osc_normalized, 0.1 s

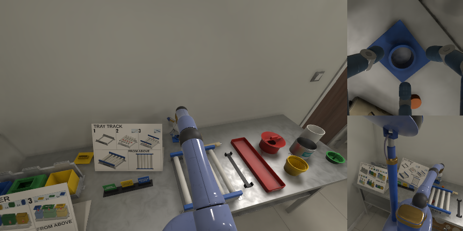R 761 -77 62, 24 0 -97, 25 -97 6, 60, tips 0 -38 147, 33 19 146, -33 19 147. Base. Camera 24 131 828, 77 -18 -61, -23 -97 0

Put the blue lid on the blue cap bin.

[0.001, 0.001, -0.044, 0.000, 0.000, 0.000, 0.15, 0.000, 0.000, 0.000, 0.000, 0.000, 0.000, 0.000, 0.000, 0.000, 0.000, 0.000, 0.000]
